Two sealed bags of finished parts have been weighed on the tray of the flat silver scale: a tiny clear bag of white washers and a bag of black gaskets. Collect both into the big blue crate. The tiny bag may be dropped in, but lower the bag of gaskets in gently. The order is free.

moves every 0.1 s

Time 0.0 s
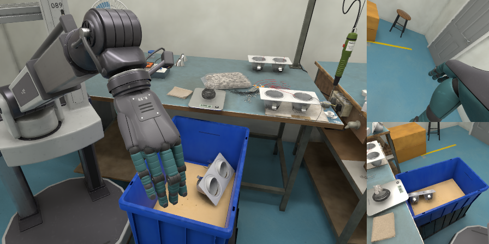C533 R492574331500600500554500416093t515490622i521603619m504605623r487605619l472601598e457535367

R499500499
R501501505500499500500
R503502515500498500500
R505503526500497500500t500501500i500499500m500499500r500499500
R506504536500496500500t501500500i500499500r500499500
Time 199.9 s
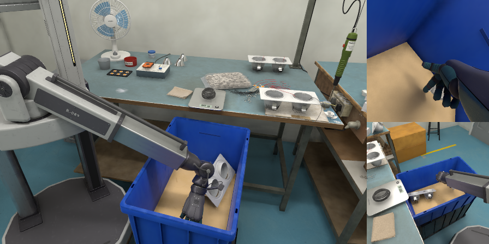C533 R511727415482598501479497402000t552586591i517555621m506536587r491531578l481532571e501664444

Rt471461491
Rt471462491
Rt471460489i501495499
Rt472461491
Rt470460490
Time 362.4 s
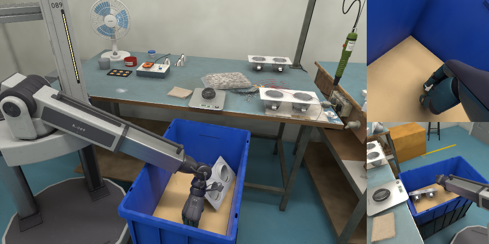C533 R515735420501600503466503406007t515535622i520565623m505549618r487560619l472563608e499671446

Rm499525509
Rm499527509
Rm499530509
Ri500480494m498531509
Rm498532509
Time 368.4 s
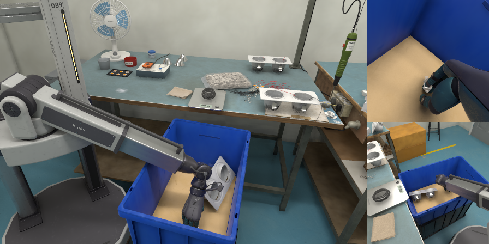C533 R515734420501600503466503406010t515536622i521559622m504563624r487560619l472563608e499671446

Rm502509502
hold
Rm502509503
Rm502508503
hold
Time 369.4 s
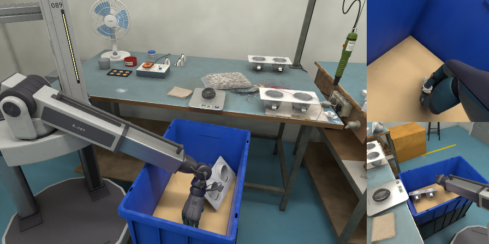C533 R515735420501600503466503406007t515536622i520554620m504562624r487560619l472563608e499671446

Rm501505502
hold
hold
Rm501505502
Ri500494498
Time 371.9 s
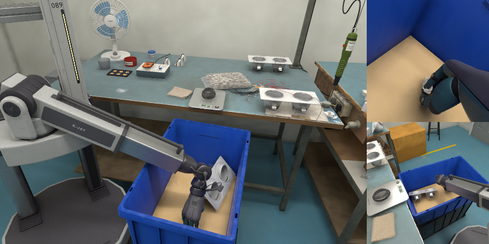C533 R515735420501600503466503406006t515536622i520553620m504561624r487560619l472563608e499671446

Ri499498499
Rm501500500
Ri499497499
hold
Ri500497499m501500500
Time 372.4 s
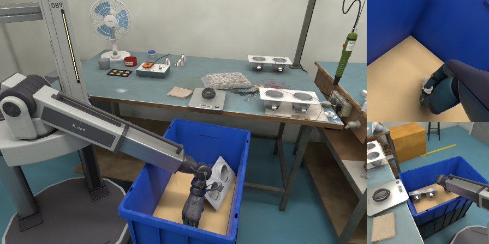C533 R515735420501600503466503406005t515536622i520552620m504560623r487560619l472563608e499671446

Ri500497499m501500500
Ri500496499
Rm501500501
hold
R500499500i499497499m501500501
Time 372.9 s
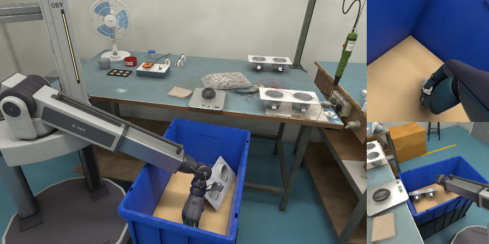C533 R515735420501600503466503406004t515536622i521551620m504559623r487560619l472563608e499671446

R500494499502499503500i499498499
R499489498504498506500
R496486494505498508500i499499499m501501500
R491486490506498510500
R487492486507498512500
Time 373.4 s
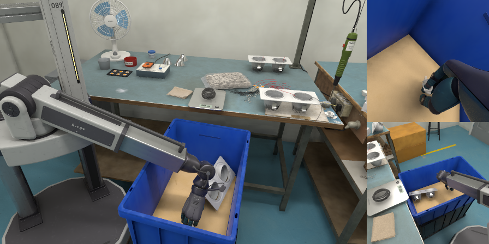C533 R512729418487598512468507405005t515536622i521552619m504559623r487560619l472563608e501666442

R484498483507498512500i499499500
R483500483507498512500
R483501483507498512500
R484504484507498511500i499498499
R486507486506498511500
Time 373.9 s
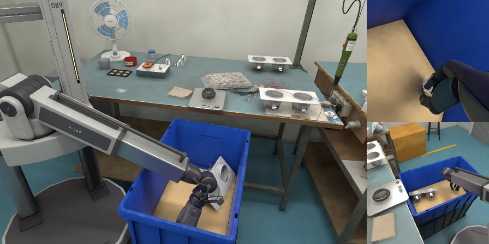C533 R502729410466591524470513406005t515536622i521552620m504560623r487560619l472563608e502667429

R491509492504498508500i499499499
R497508496503499505500i499498499
R499505498i499497499
Ri499497499
hold
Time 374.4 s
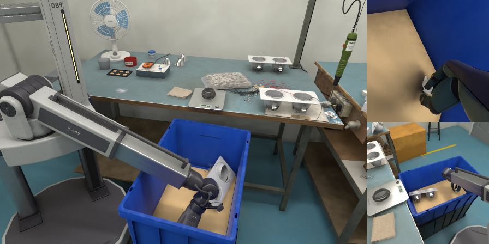C533 R500732408459587527470515406004t515536622i520551619m504560623r487560619l472563608e504671425

hold
hold
hold
Ri500499500
hold
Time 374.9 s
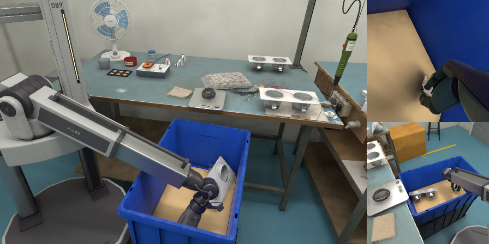C533 R500732408459587526470515406004t515536622i520551620m504559623r487560619l472563608e504671425

Ri499500500
Ri499501500
hold
Ri500501500
Rt500503500i500507502m500497500r500497500l501493499
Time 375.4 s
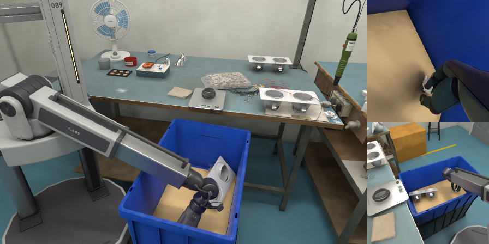C533 R500732408459587526470515406006t515536622i521553620m504561623r487560619l472563608e504671425

Rt500505500i500507502m500494500r500495500l501490499
Rt500505500m500493499r500495500l501492499
Rt500505500m501491498r500495500
Rt500505500m501490498r500495500l500497499
Rt500505500r500495500l500496499
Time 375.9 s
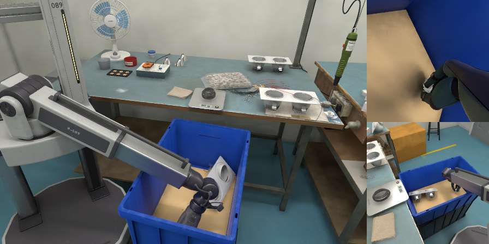C533 R500732408459587526470515406000t515543623i522558622m502558625r487552620l473552607e504671425

Rt500505500i499507502m502495498r500495500
Rt500503498i499504501m502493497r500501500l500502501
Rt502517491i499494498m502489495r500502500
R500499500t504528483i498482495m502487494r500502500
Rt505532479i498477493m501489495
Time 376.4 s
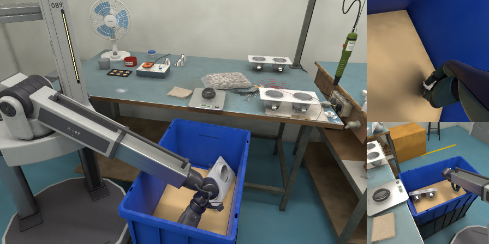C533 R500732408459587526470514406000t517549620i522565623m505547621r487552620l472554607e504671425

Rt504530480
hold
hold
hold
hold
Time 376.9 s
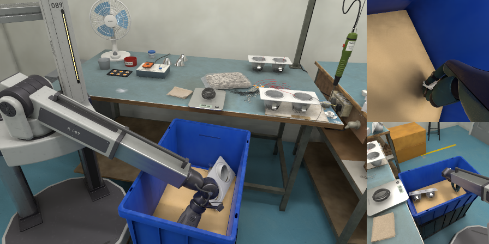C533 R500732408459587526470514406000t516551620i522566623m504543619r487552620l472554607e504671425

hold
hold
hold
hold
hold
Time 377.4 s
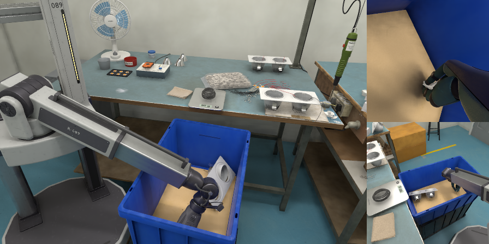C533 R500732408459588526470514406000t517551620i522566623m504542619r487552620l472554607e504671425

hold
hold
hold
hold
hold
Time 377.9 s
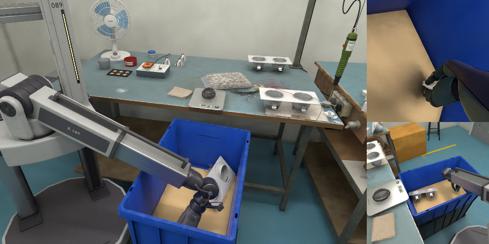C533 R500732408459588526470514406000t517551620i522566623m505541618r487551620l472554607e504671425

hold
Ri498476493
hold
Rl500499500
Rr500499500
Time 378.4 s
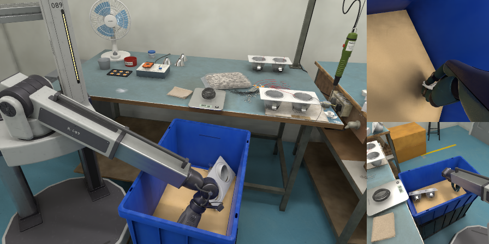C533 R500732408459587526470515406000t518550620i521566623m505540618r487551620l472553607e504671425

hold
Rt503529480
hold
hold
hold
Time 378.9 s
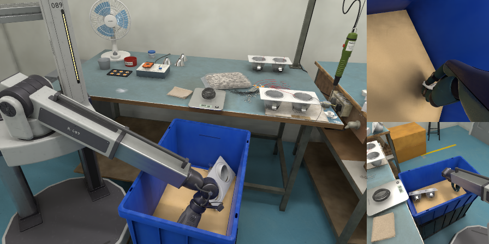C533 R500732408459587526470514406000t518550620i521566623m505540617r487551620l472553607e504671425

hold
hold
hold
hold
hold
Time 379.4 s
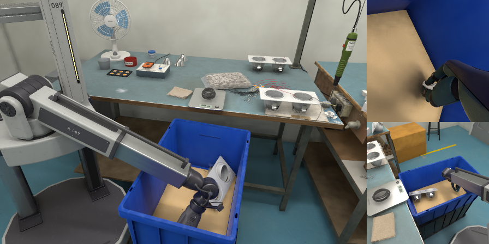C533 R500732408459587526470514406000t518550620i521565623m505540617r487550620l472553607e504671425

hold
hold
hold
hold
hold
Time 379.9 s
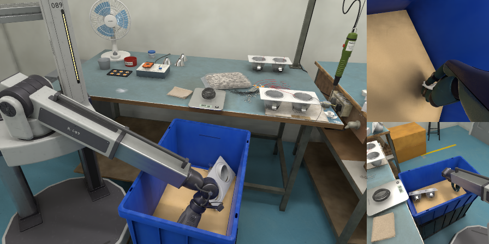C533 R500732408459587526470514406000t518550620i521565623m505539617r487550620l472553607e504671425

hold
hold
hold
hold
hold
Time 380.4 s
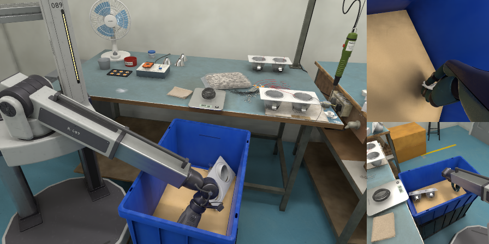C533 R500732408459587526470514406000t519550621i521565623m505539617r487550620l472553607e504671425

hold
hold
Ri499476493
hold
hold
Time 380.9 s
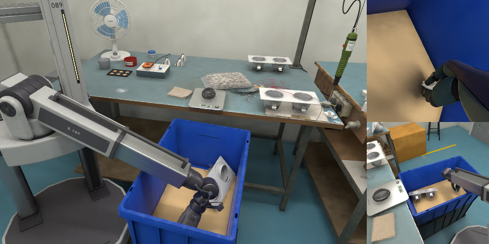C533 R500732408459587526470514406000t519549621i523565623m505539617r487550620l472553607e504671425

hold
hold
hold
hold
hold
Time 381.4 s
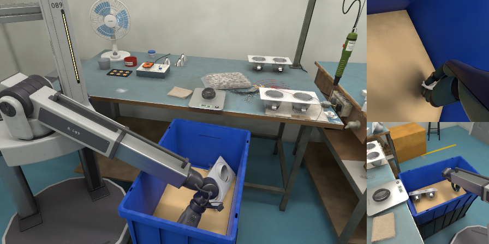C533 R500732408459587526470514406000t518549621i523565623m505539617r487550620l472553607e504671425

hold
hold
hold
hold
hold
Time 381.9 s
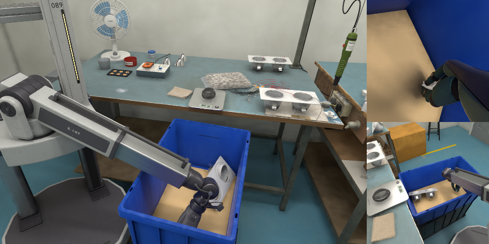C533 R500732408459587526470514406000t518549621i523565623m505539617r487550620l472553607e504671425

hold
hold
hold
hold
hold
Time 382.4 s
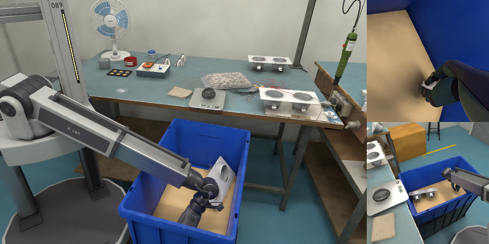C533 R500732408459588526470514406000t517549621i523565623m505539617r487550620l472553607e504671425

hold
hold
hold
hold
hold
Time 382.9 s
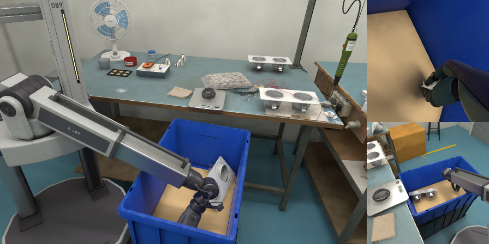C533 R500732408459587526470514406000t517550620i523564623m505540617r487551620l472553607e504671425

hold
hold
hold
hold
hold
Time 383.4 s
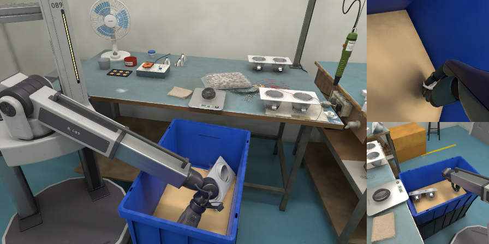C533 R500732408459587526470514406000t517550620i523564623m505540617r487551620l472553607e504671425

R500494500499497498500
R500488500498495495500t503524485i497480494m500502501r500501500
R499481501498493493500t500506495i498487497m499509504r500505500l500504501
R500477501497490491500t499493501i499490498m499512505r500504500
R503475503496489489500t498487502i499493499m499514504r500507500l499507501
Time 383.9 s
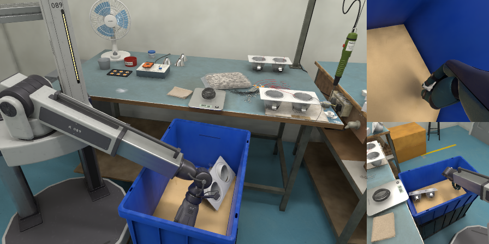C533 R501723409467593518484513402000t517545621i522563623m505544619r487555620l472556607e497662430

R506475505496489489500i499491498m499517505r500503500l500503500
R509477507497490489500t497489501i498494499m500519505r500505500l501505500
R511479508497490489500t499496500i498491498m500520505r500502500l501502500
R511479508497489489500t500496500i498493499m500523505r500505500l500505500
R511479508497489489500t501500500i497489498m500523506r500502500l500503500
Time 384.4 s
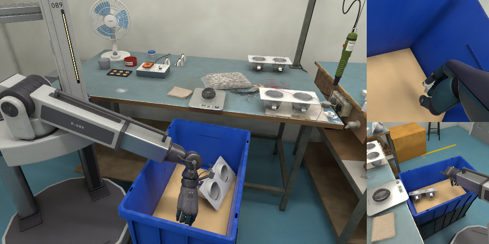C533 R507711412485599506506507400013t515534622i523570624m504554619r487561620l472563608e487650438

R511480508496490489500t500496500i497489498m500527505r500505500l500505500
R511481508496490489500t500499499i497485497m500525505r500502500l500502500
R508485506498492492500t500495499i497486497m501529504r500505500l500504500
R505490504499495495500t500493500i496486497m501530503r500507500l500507500
R503495501499497497500t500490500i496492497m502531501r500509500l500509500
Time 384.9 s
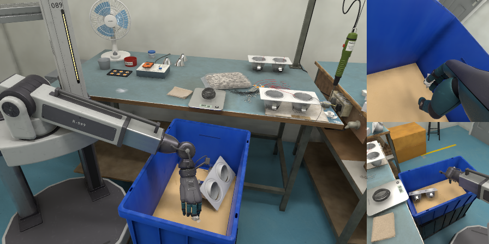C533 R512703416499600500521500402031t515527622i522577624m504571621r487569620l472570608e480644443

Rt500489500i496493497m502533499r500510500l500510499
R499500499t500489500i496493498m503533498r500510500l500510499
Ri496490498m504528498
Ri495487499m504521499
Rm504512500
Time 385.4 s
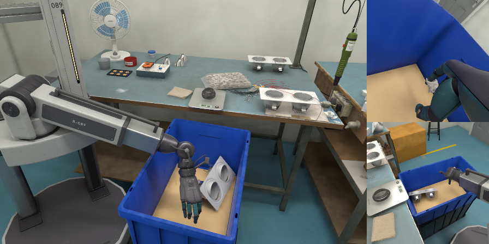C533 R512703416499600500521500402058t515515622i518573622m506604620r487580620l472582606e480644443

Rm502502500
Ri500500501m498485502
Ri501502501m497480502
Ri503510501m498482501
Rt500495501i502514500m499481498r500497499
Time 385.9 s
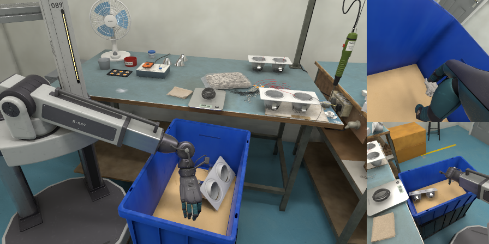C533 R512703416499600500521500402051t515514622i519577623m504585623r487580620l472582606e480644443

Rt500487502i499521499m500467489r501483495l502488501
Rt500480501i497522497m501463478r502465481l505469494
Rt500481499i495521496m503465474r503459467l508456476
Rm502478474r501471466l507466466
Ri499505498r501488482l504484475
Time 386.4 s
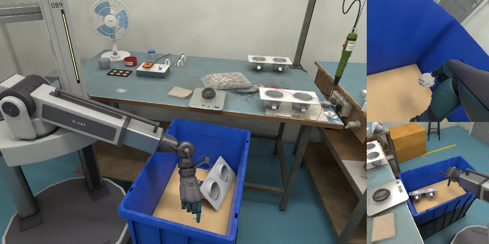C533 R512703416499600500521500402064t515491622i515603619m506539592r490533584l479535581e480644443

Rl503495485
Rr501499497l502499495
Rr501499496l502499496
Ri500499500r501499495
Rr500499497
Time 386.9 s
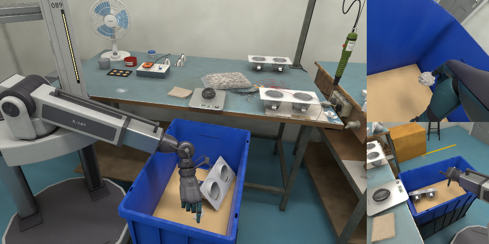C533 R512703416499600500521500402064t515490622i515603618m506536587r491532579l482532571e480644443

Rt500503500i500497501
Rt500505500i500495502
Rt500505500i500493502
Rt500505500i500498501
Rt500505500i500498501
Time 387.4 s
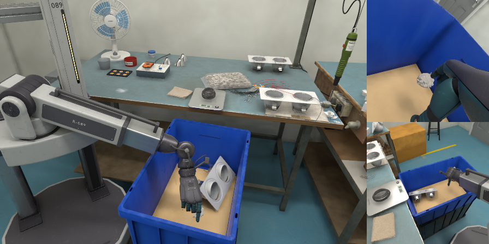C533 R512703416499600500521500402055t515497622i515598620m506536587r491532579l482532570e480644443

Rt500505500i500497501
Rt500505500
Rt500505500i500496501
Rt500504499i500495501
Rt500504497i500495498
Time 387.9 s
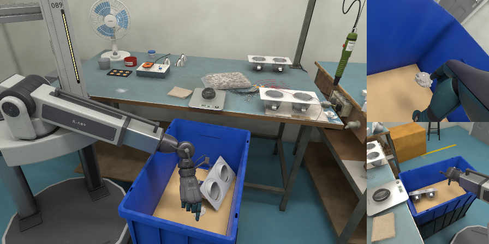C533 R512703416499600500521500402044t515504621i515591622m506536587r491532579l482532570e480644443

Rt500503496i500496497
Rt500503496i500495493
Rt500503495i500496493
Rt500503495i500496493
Rt500504493i500496493
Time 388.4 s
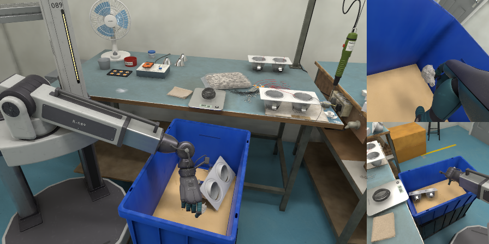C533 R512703416499600500521500402035t515510614i515584612m506536587r491532579l482532570e480644443

Rt501506493i501495493
Rt501506494i502495494
Rt501505496i501495496
Rt500504497
Rt500505498i500495499
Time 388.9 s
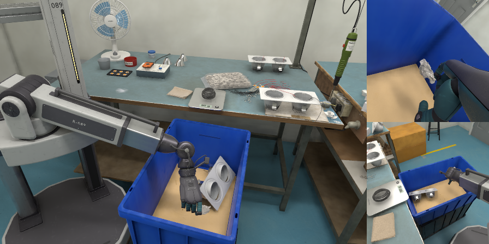C533 R512703416499600500521500402024t516518606i516579607m506535586r491532579l482532570e480644443

Rt501504498i500500499
Rt501504498
Rt501504499i500501500
Rt500505500i499500500
Rt500504500
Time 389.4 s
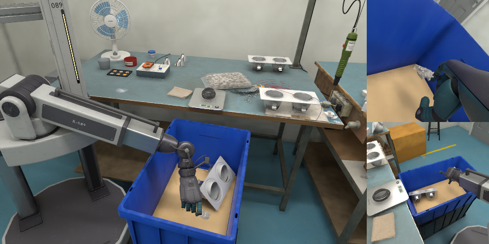C533 R512703416499600500521500402018t517525604i516582607m506535586r491532579l482532570e480644443

hold
Ri500497500
Ri500497500
hold
hold
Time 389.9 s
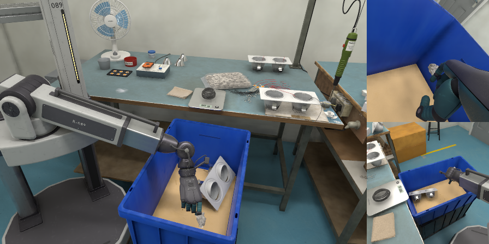C533 R512703416499600500521500402017t517527604i516581608m506536587r491532579l482532570e480644443

Rt500498500i500497500m500500499
Rt500496500i500500499
Rt500499500i501497497
Rt500502500i501497497
Ri501496498
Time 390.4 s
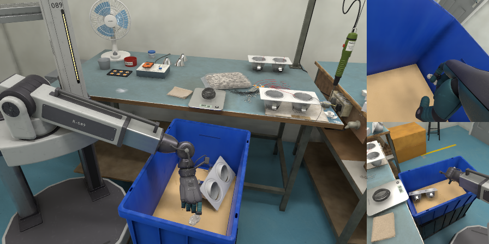C533 R512703416499600500522500402016t517526604i516578606m506536586r491532579l482532570e480644443

Ri500497499m500500501
Ri500497499
Ri500494499m500500501
Rt500495500i501494499
Rt500495500i501494499
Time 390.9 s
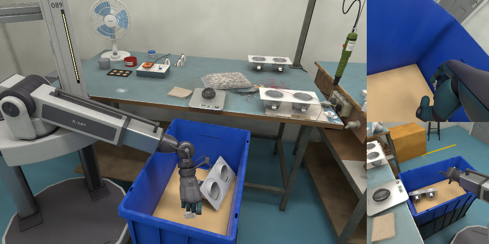C533 R512703416499600500522500402015t517525604i517574606m506535586r491532579l482532570e480644443

Ri501494499
Ri501494499
Ri501493499
Ri501493498
Ri501493498
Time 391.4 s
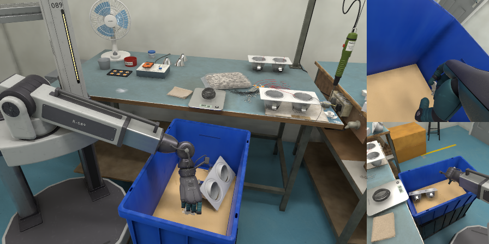C533 R512703416499600500522500402014t517522604i518568607m506535585r491532579l482532570e480644443

Ri501493498
Ri501494498
Ri500494498
Ri501493497
Ri501494498
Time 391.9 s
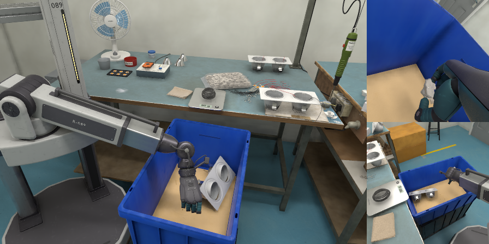C533 R512703416499600500522500402011t517522604i519562605m506535586r491532579l482532570e480644443

Ri501494498
Ri500495498
Ri500495499
Ri501495498
Ri501494497
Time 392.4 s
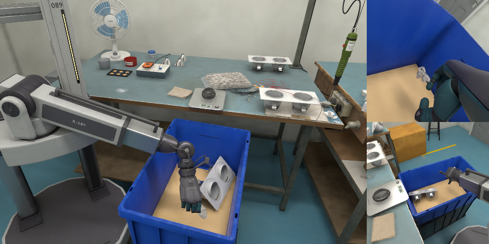C533 R512703416499600500521500402007t517522604i520554604m506536585r491532579l482532570e480644443

Rt500503499i501496496m500500502
Rt501510497i502492493m500499499r500499496l501500498
Rt500501500i501497498m500501502r500500499l500500501
Rt500502500l500500501
Rt500503501
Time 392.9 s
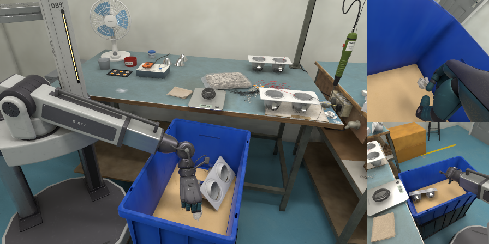C533 R512703416499600500521500402001t517527604i521549601m506536586r491532578l482532570e480644443

hold
Rt500505500
Rt500505500
Rt500505500
Rt500505500
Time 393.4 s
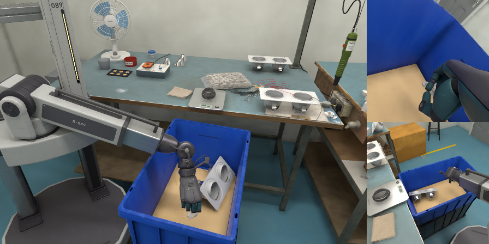C533 R512703416499600500521500402000t518536604i521551602m506536586r491532578l482532570e480644443

Rt500505500
Rt500505500
Rt500505500
Rt500505499
Rt500504499i500498499
